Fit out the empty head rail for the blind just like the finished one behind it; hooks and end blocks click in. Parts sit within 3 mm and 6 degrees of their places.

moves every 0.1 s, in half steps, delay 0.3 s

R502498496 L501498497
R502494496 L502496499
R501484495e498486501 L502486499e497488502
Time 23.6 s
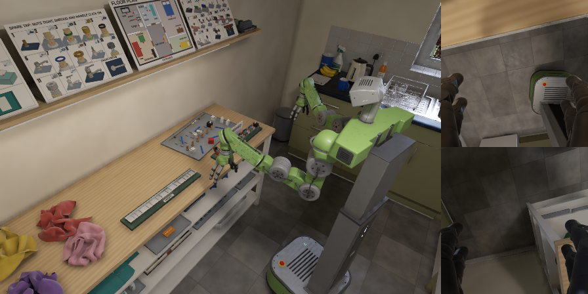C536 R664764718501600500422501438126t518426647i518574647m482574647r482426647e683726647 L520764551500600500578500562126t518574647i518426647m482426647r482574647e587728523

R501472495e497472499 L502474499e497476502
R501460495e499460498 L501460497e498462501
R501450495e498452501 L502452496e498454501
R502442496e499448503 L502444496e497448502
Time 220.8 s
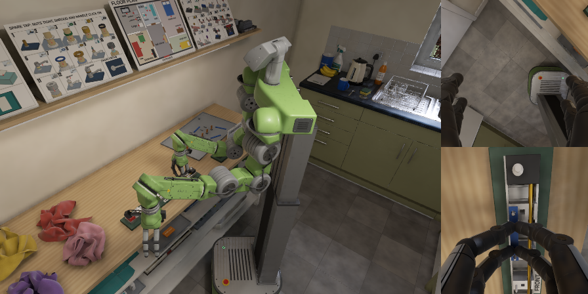C536 R459779565499600501578502438000t518495645i518507646m482507646r482492646e533738576 L452724420500600500497500600126t518574647i518426647m482426647r482574647e513689457

Rt500509495i500485492m500485492r500516491
Rt500501498i500495497m500495496r500506496
Rt500491501i500506500m500506500r500495500
Rt500488501i500510501m500510501r500491500
Rt500490502m500512502r500489501
Rm500507501r500493501
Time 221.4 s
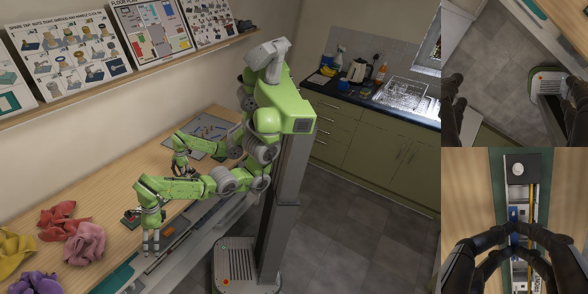C536 R459780565499600501578502438000t518494645i518507645m482507645r482492646e533738576 L452724420500600500497500600126t518574647i518426647m482426647r482574647e513689457

hold
hold
R504496502
R504490502
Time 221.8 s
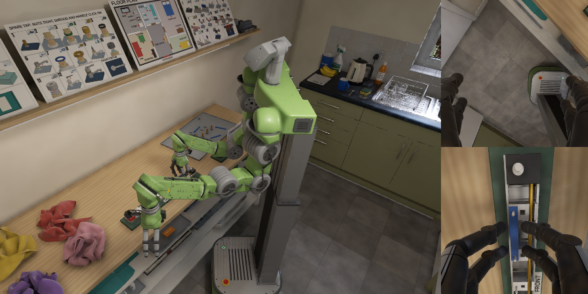C536 R459780565499600501578502438017t518483647i518516646m482517647r482483647e533738576 L452724420500600500497500600126t518574647i518426647m482426647r482574647e513689457

R501480501
R500470506
R496466520
R493468537500502500500
R488478560500506500500
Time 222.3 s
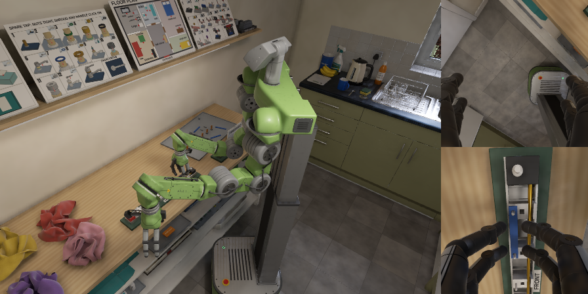C536 R459778565498600501578502438018t518483647i518517646m482517646r482482647e533737576 L452724420500600500497500600126t518574647i518426647m482426647r482574647e513689457

R482490587500508500500
R483500605500508500500
R490506613501508499500
R502508615501508499500
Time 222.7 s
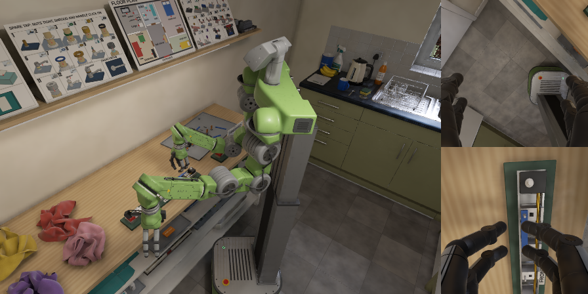C536 R458771573498600501577502436018t518483647i518517646m482517646r482482647e531734577 L452724420500600500497500600126t518574647i518426647m482426647r482574647e513689457

R515508617501508501500
R528508616501508501500
R539506611503506500500
R549504607503506500500
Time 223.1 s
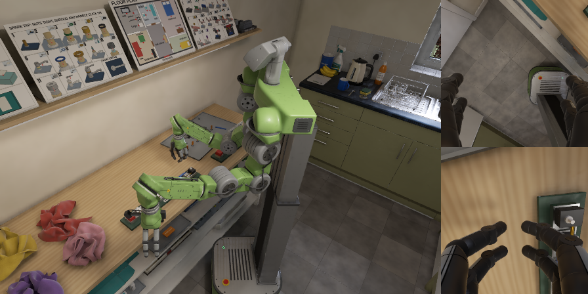C536 R455772596499600500573501432018t518483647i518517646m482517646r482482647e527733582 L451724420500600500497500600126t518574647i518426647m482426647r482574647e513689457

R556504606503508500500
R562504603501508499500
R565502600501508499500
R569502599501508499500
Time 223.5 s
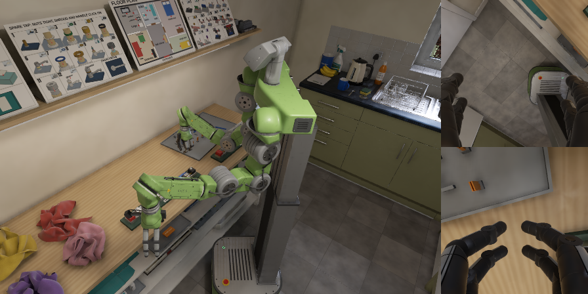C536 R463774620499600500569501428018t518483647i518517646m482517646r482482647e529733587 L452724420500600500497500600126t518574647i518426647m482426647r482574647e513689457

R574506595501508499500
R578510591501508499500
R578510588501510499500
R578508591503510500500
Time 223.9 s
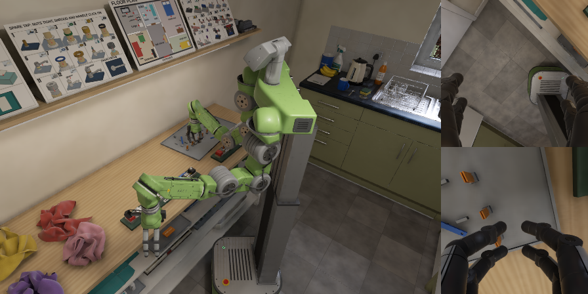C536 R477775642499600500565501424018t518483647i518517646m482517646r482482647e532733592 L452724420500600500497500600126t518574647i518426647m482426647r482574647e513689457

R578508591503510497500
R573508588503510497500
R563510580501508499500
R550514566501506499500
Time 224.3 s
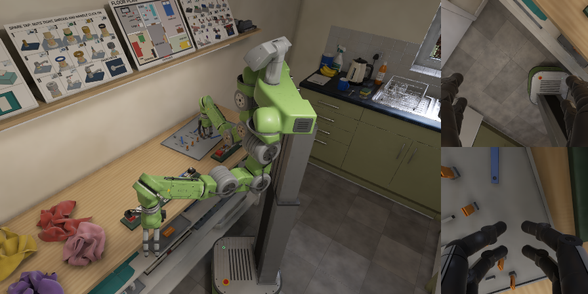C536 R494777661499600500560501420018t518483647i518517646m482517646r482482647e534732598 L452724420500600500497500600126t518574647i518426647m482426647r482574647e513689457

R536516545503506500500
R522516526503504500500
R509512510
R503506500
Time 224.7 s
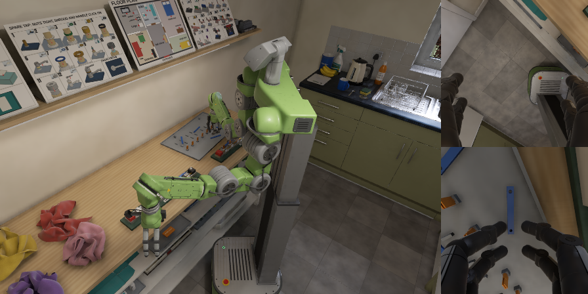C536 R507779678500600500555500416018t518483647i518517646m482517646r482482647e535730608 L452724420500600500497500600126t518574647i518426647m482426647r482574647e513689457

hold
hold
hold
hold
